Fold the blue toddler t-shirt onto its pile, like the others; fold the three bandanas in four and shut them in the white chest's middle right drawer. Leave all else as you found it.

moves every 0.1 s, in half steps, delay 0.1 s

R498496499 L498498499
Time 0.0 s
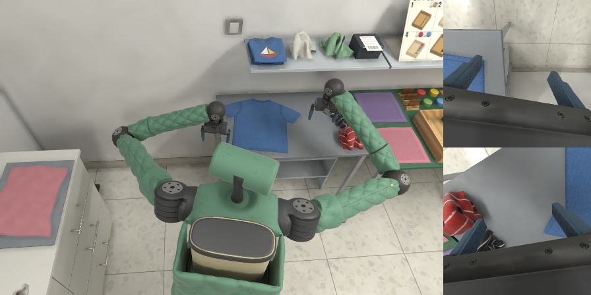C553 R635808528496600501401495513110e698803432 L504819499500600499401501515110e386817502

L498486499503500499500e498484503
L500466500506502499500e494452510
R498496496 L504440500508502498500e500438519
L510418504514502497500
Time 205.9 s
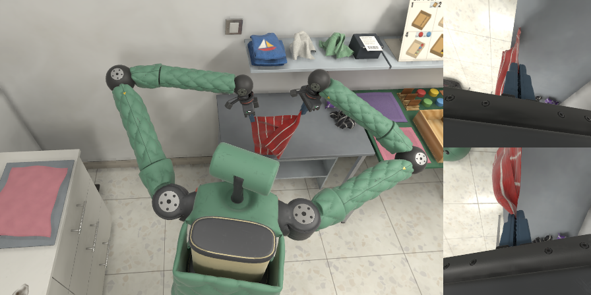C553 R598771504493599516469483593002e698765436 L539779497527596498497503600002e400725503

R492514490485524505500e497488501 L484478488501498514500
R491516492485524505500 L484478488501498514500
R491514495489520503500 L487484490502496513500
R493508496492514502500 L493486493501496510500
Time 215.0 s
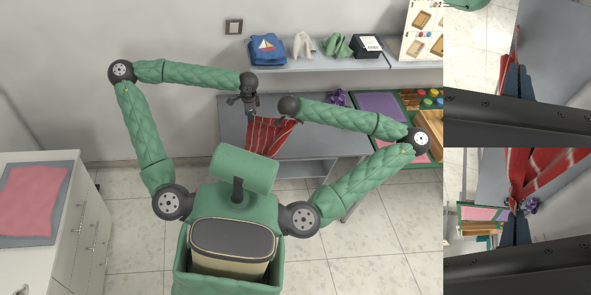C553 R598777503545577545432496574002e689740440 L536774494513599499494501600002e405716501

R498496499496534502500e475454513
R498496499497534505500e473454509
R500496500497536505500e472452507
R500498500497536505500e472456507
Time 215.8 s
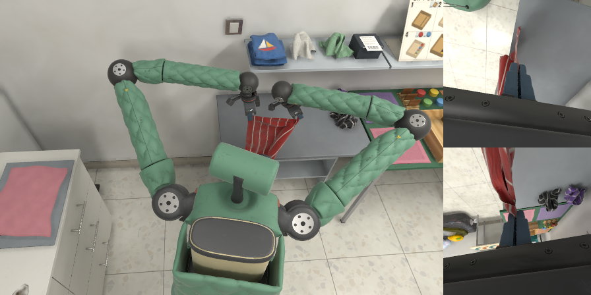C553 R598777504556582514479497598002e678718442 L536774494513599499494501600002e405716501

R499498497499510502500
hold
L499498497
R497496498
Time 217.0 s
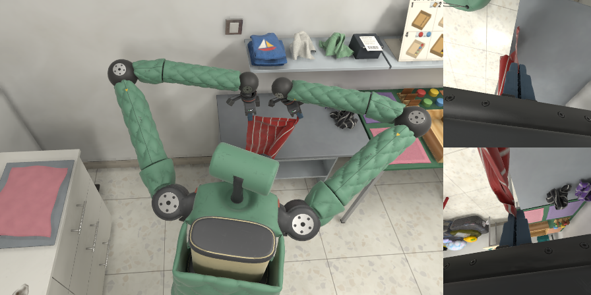C553 R598776504556583508489498599002e676715441 L536774494513599499494501600002e405716501

R479522466498500522500e514500478 L483524471501500503500
R475534461498500529500e525520478 L479532466501500503500
R476540466497500531500e536540484 L480538471500500504500
R480542476498500529500e533548492 L483542478
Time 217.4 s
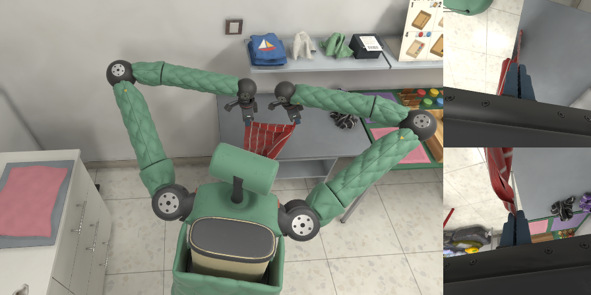C553 R594782498543590508489496599002e680715436 L533779489511599500494501600002e403717500

R483548482499502525500e528546496 L484550483
R483552485498500522500e523546500 L483556485501500503500
R482556487498500518500e521546504 L486558484
R484560488498500518500e523560509 L487560487e502526515
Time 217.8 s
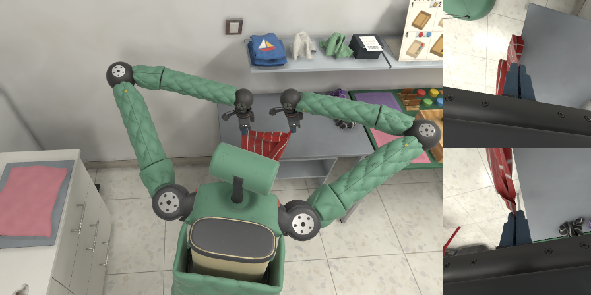C553 R590792494525597507490496599002e687724433 L530790485509600500494501600002e403720502

R486564492498500518500e523564509 L487562490e501530517
R488564493498500518500 L488562493e501534517
R487564494498500518500 L485564493499500502500e503538518
R486560496497500517500 L486560496497500501500e498540518
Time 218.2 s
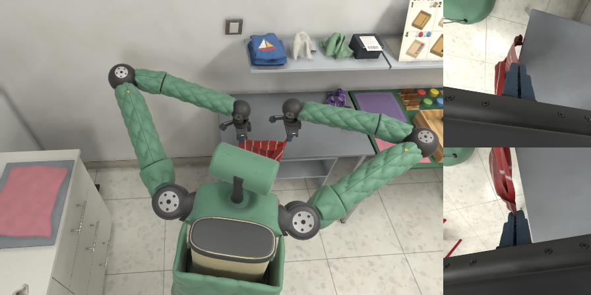C553 R588807492512599505490496599002e692736434 L528805483508600500494500600002e403725505

R488562500492502514500 L488562500493500500500e499548521
R488564504488502512500 L490566505488500500500e496556521
R488562512485500512500 L490564513487500499500e490560520
R490558517485500512500 L490558517487500499500e490560517
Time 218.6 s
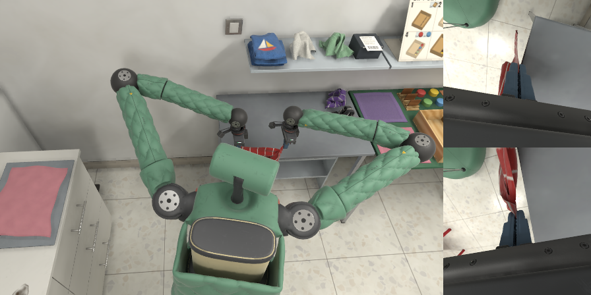C553 R585821492501600500491501600002e693745436 L525819483508600494494506600002e402734508

R490546520485502509500 L490546520485500498500e488552512
R491532525484502507500 L493534524483500497500e486550508
R492522535482500503500 L492524535482500498500
R492518547479500499500 L492518547480500497500
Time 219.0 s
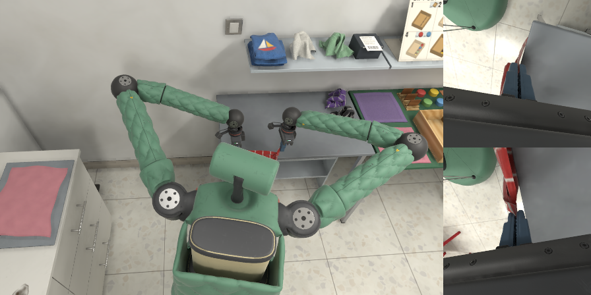C553 R583832497493599488492512599002e692751442 L524829489509598483494518598002e399744510

R495516558479500499500 L494514560480498497500
R494512562479500499500 L493512564479500499500e496542510
R493506561482500498500 L496508561480500497500e505536510
R492504559488500497500 L494506560482500498500e505534510
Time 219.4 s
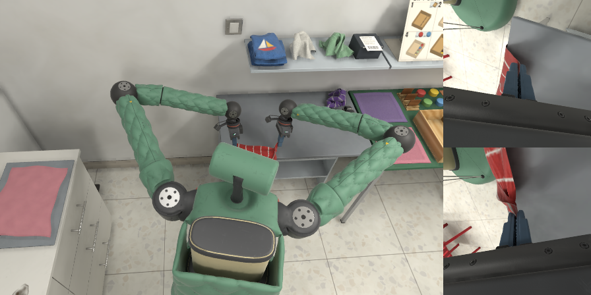C553 R582836509493596472492527596002e685753454 L523832501510594468494533594002e397754512

R494502560492500498500 L492506559487500499500e510532511
R496502561 L494502560488500500500e512530512
R495502558498500499500 L495500558489500498500e518528513
R493500557498500499500 L495500558489500498500e518528513
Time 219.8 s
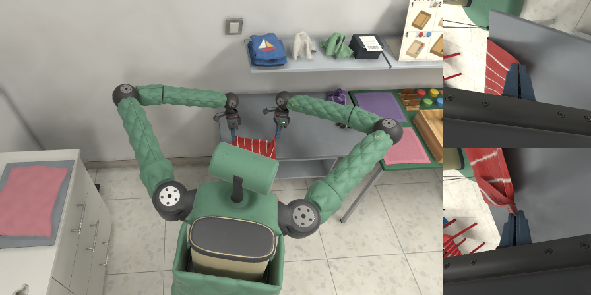C553 R581837523494594465492535594002e677754464 L522834515511590457494544590002e398759513

R493500557 L495502558488500500500e524524515
R495498553497500501500 L494500555488500500500e526526516
R498498534 L495498535e519518512
hold
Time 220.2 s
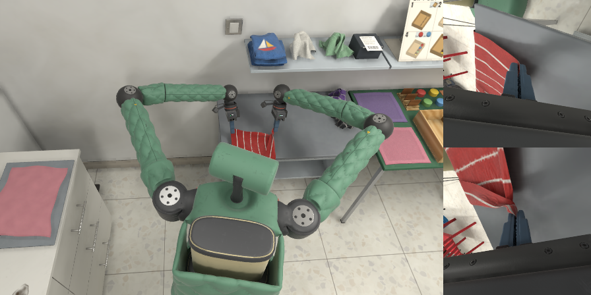C553 R580838536494593463492537593002e670755471 L521834528511585449495552585002e401763515

hold
hold
hold
hold
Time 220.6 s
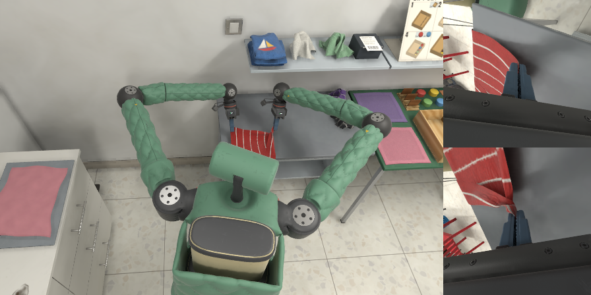C553 R580838537494593463492537593002e669755472 L520834530511585449495552585002e401763515

R500500500 L500500500
R501500498 L502500501
hold
hold
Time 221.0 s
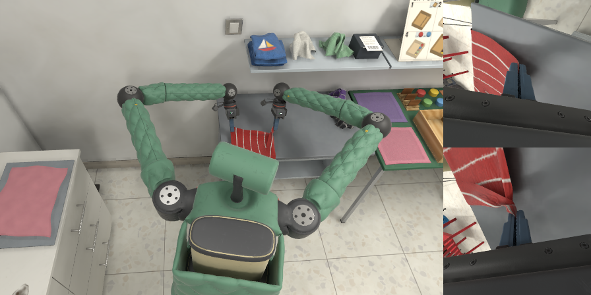C553 R580838537494593463492537593002e669755472 L521834530511585449495552585002e401763515

hold
hold
R497498524 L497500524494500499500
R495502551498500499500 L494502548489500498500
R494506562496500500500e450516547 L494506560487500499500e536526518
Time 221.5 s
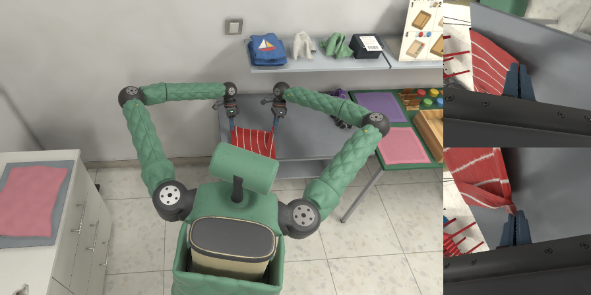C553 R580838541494593463492537593002e668756473 L520834534512584446495555584002e402764516

R494506560 L496506556488500500500e536524518
R493506557498500499500 L496508556491500499500e538530519
R492510554497500498500 L496510556491500499500e542530519
R494514555496500500500 L495512558491500499500e547530519
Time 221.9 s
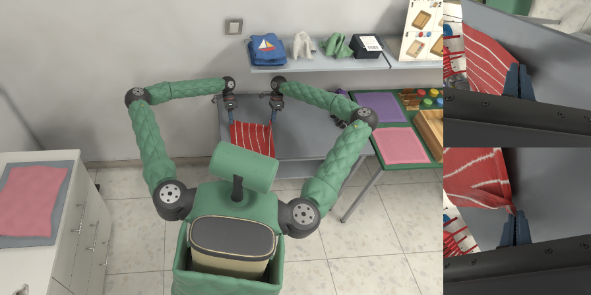C553 R579841554495591460492540591002e659757481 L520836547512579439496562579002e407769519

R496516556496500500500 L494516555489500498500e547536519
R497512543 L495514542491500499500e545532518
R496508530 L496508530e535522512
R499502513 L499502513
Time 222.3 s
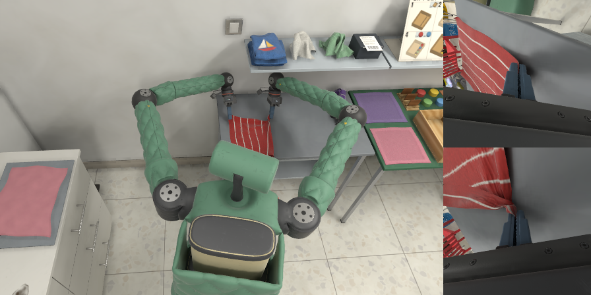C553 R578844565495590457492543590002e650761488 L519840559513574433496567574002e414773521

R501498503500500500500 L500496504500500500500
L501494498
hold
hold
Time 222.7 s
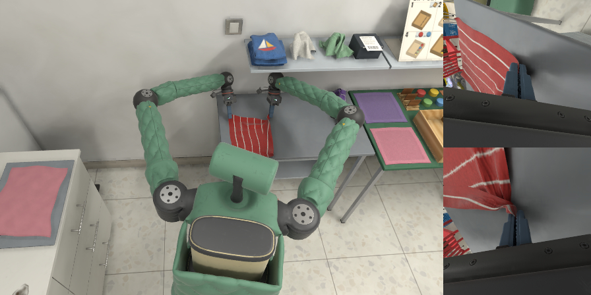C553 R578844566495590457492542590002e649763489 L519840560513574433496567574002e416774522

hold
hold
hold
L499496497
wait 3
R500496507 L500498507
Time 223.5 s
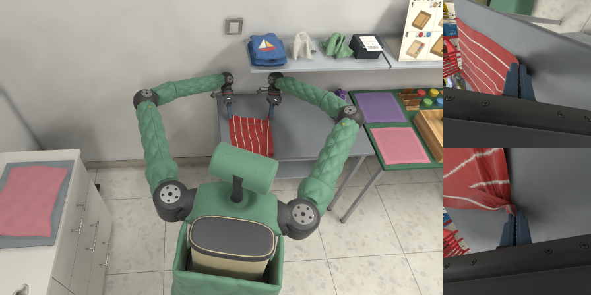C553 R578845567495590457492542590002e649763489 L518840560513574433496567574002e416774522

R501498514503500499500 L499498516
R500498519 L499498521500498500500
R498498518503500499500 L499498521
R499498521504500500500 L499496521
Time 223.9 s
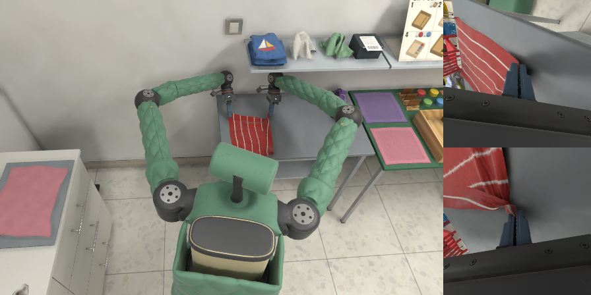C553 R578845570495591458492541591002e647763490 L518840564513573433495568574002e417775522

R500500519 L499496521
R499498509
R499498502
hold
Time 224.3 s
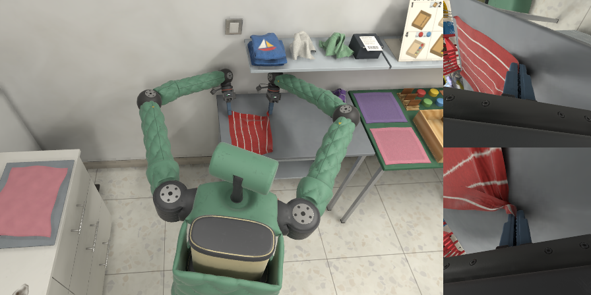C553 R578845573495591460492540591002e645764492 L518840567513573433495568574002e420776523

L498496499
hold
hold
hold
R499494497500500500515
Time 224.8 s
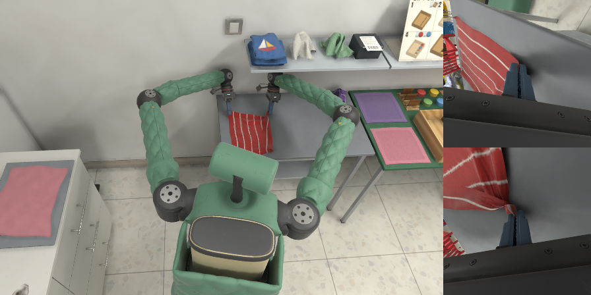C553 R578845573495591460492540591002e645764492 L518840567513574434495567574002e419776523

R499490497502500501523
R500484500506498501500
R505476503513498501517
R515468507521500501500
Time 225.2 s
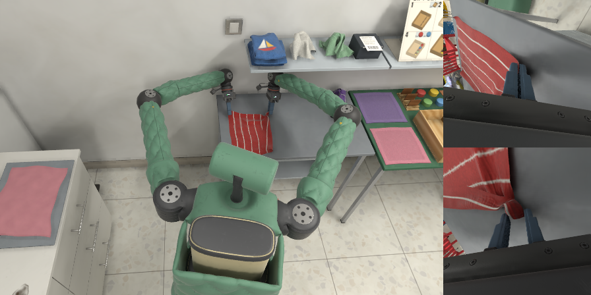C553 R578843574495593463491537593028e646763491 L518840567513574433495567574002e419776523

R524462507524502503500
R523464505524500503500
R522472499521500501503
R519476493518500502500e524488480
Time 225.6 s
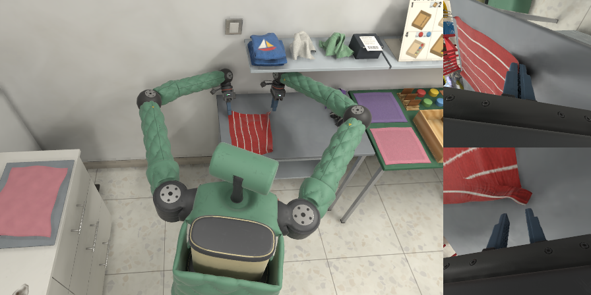C553 R582837575493597479491521597031e653758485 L518840567513574434495567574002e419776523

R517480484518500502500
R516480474518500502500
R514482469516500501500
R516484463515500502500
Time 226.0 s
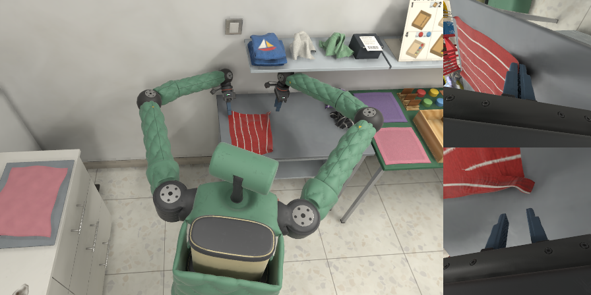C553 R586833571492599492491507599031e662753478 L518840567513574434495567574002e420776523

R514486459515500502505
R511490462513500501500
R506494471509500501500
R503496483504500500500
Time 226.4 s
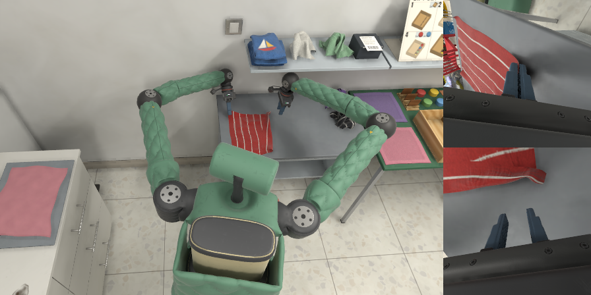C553 R589831564492600503491497600036e672752468 L518840567513574434495567574002e420776523

R500496493502500501497
hold
hold
hold
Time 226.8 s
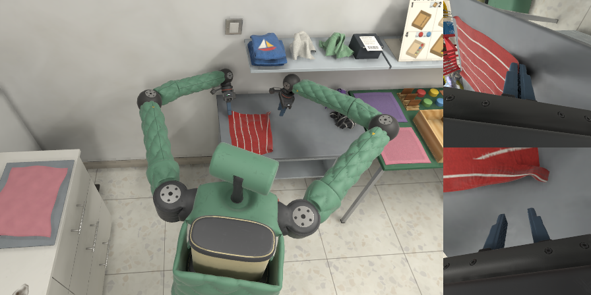C553 R589831562491600504491495599033e674752466 L518840567513574433495567574002e420776523

R498496499
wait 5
R497494498
hold
hold
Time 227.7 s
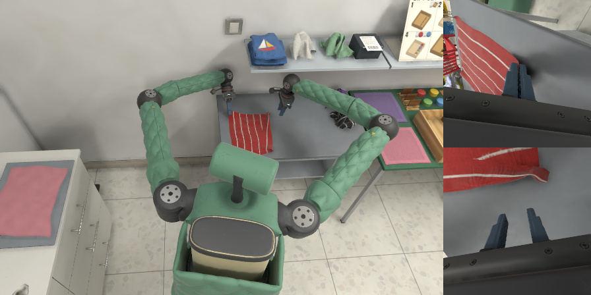C553 R589831563491600504491495599033e674752466 L518840567513574434495567574002e420776523

hold
R492498486501494498504 L499498497502500501500
R486498473504488498500
R477496460507480497500e501498498 L498494499504500500500
R469496451508474498500e501498498 L498494499507500500500
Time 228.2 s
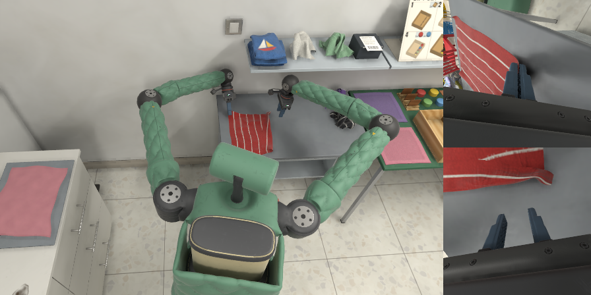C553 R588831560492600505486494599037e674751465 L518840567513574434495567574002e420776523

R464498447508472498500e500502500 L499494497507500500500
R463500446507472497500 L499498497506500501500e512498503
R462498451508472495500 L498498499508500502500
R461496453507470497503 L500496500509500501500
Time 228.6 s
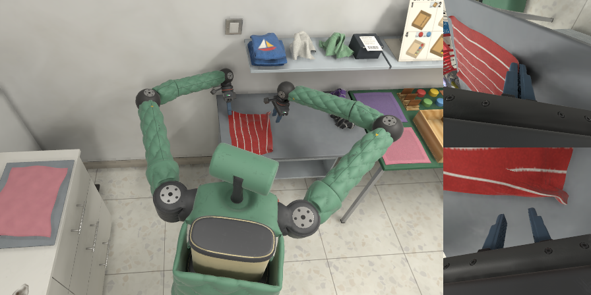C553 R581831549492599509466489594037e676749463 L518840567512577438495563577002e418773523

R459498451507470497500 L498496499507500500500
R458498453504472498496 L498496499504500500500
R454498453502470497500 L498496499504500500500
R451500453500470496500e479498522 L499498497504500500500
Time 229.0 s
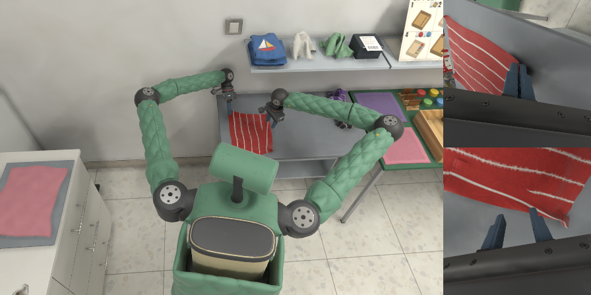C553 R572831539493599512446486583040e676749463 L518840567512580442494559580002e417772522

R448500451500470496500e472496527 L499498497504500500500
R447498453499470497500e472496527 L498496499504500500500
R446496455498470496500e469500531 L498496499504500500500
R444496458498472496500e467502534 L498498499504500500500
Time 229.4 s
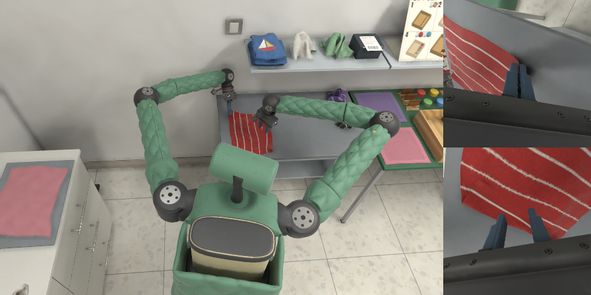C553 R562832529493599511429487569036e672746466 L519840567511582444494556582002e417771522

R444498458500470496504e465500535 L498498499504500500500
R445498459500470496500e462500535
R446498462499470497500e463502534 L499496497503500499500
R448500463499470497497 L499496497506500499500
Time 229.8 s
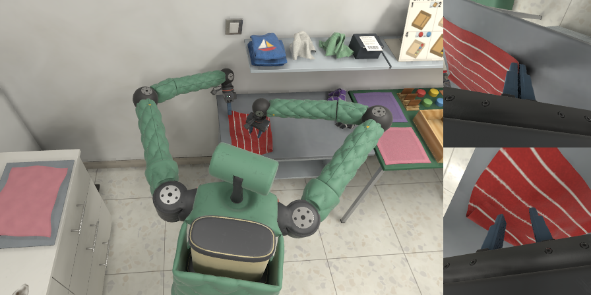C553 R550831521494599509415490551040e665744472 L518840567511584447494554584002e416770522

R451500465500470496500
R453500466500472496500 L500496500504500500500
R456502468498472496500 L501498498506500501500
R461506469498470496500 L501496498506500501500
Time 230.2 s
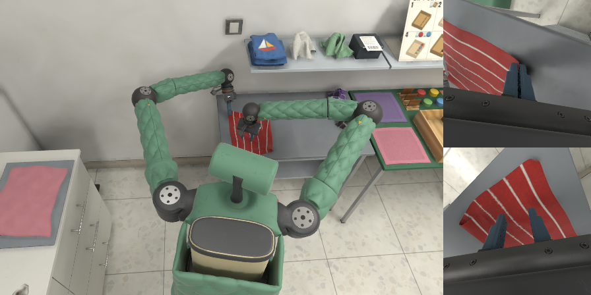C553 R539832513495600508405493531037e657743479 L518840567512585449494552585002e415769521

R464510471497470498500 L501496498507500500500
R467516473495472497500e464512527 L501496498507500500500
R469522474495472497500 L499498497509500501500
R470524477496472495500
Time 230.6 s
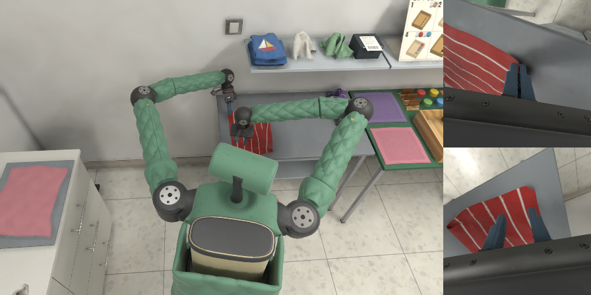C553 R531835508497600504401496510037e649744484 L518840566511588454494547588002e414768521

R478520482498476496500 L501496498506500501500
R486514489497482498500
R494506491
hold
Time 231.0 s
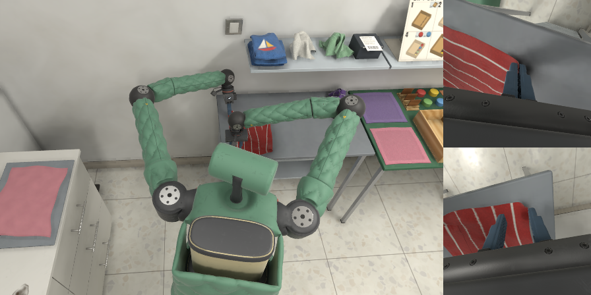C553 R526840504499600501400499492037e643746489 L518840566511590457494543590002e413767520

hold
hold
L501498498
hold
R503498499
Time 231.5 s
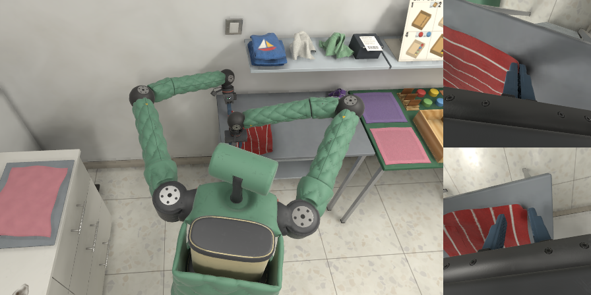C553 R526840504499600500400499491037e643747489 L518840566511590457494543590002e413767520

hold
R504498498
hold
hold
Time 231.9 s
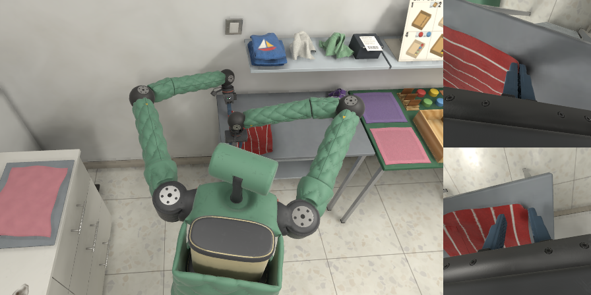C553 R527840504499600500400499491037e643747489 L518840566511590457494543590002e413767520

R498502499
R498508499
R500514500
R500518500
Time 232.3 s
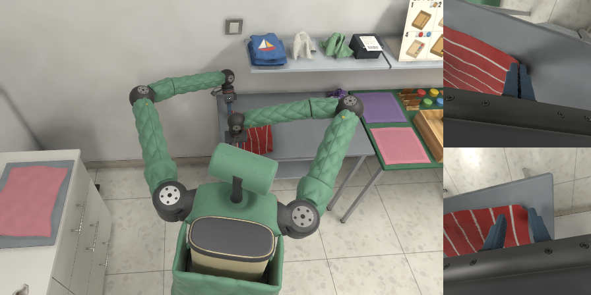C553 R526841504499600500400499491037e643747489 L518840566511590457494543590002e413767520

R498522499
R498522499
R498516499
R498510499500498500500e494508506
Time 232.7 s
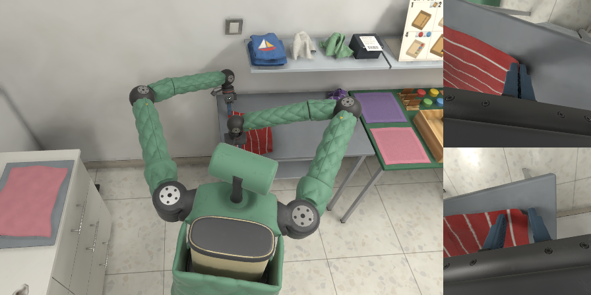C553 R526847504499600500400499491037e642751491 L518841566511590457494543590002e413767520

Re495506504
R501498498
hold
hold
hold
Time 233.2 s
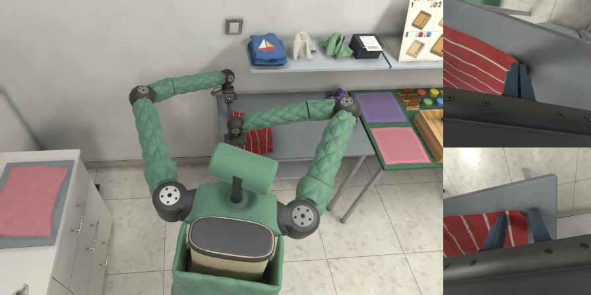C553 R526848504499600500400499490037e641751491 L518840566511590457494543590002e413767520

R501500498
hold
R501502498
R502502497502500501495
R504502498
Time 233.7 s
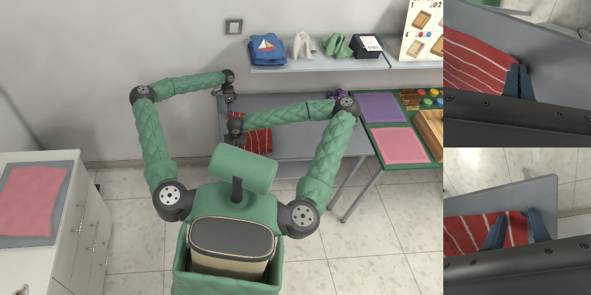C553 R526848505499600500400499490037e641751491 L518840566511590457494543590002e413767520

R507502497500500500489
R510502499
R510500499500500500493
R510500499
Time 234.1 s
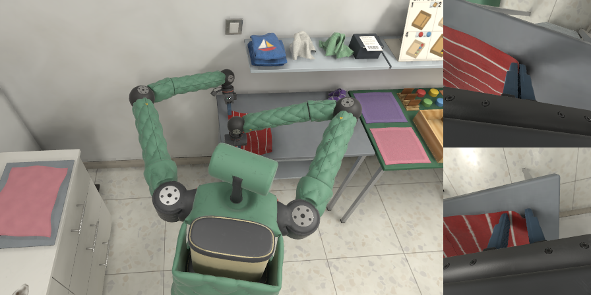C553 R527848505499600500400499490020e642751491 L518840566511590457494543590002e413767520

R508502498500500500494
R508502498
R508502498500500500496
R510500499
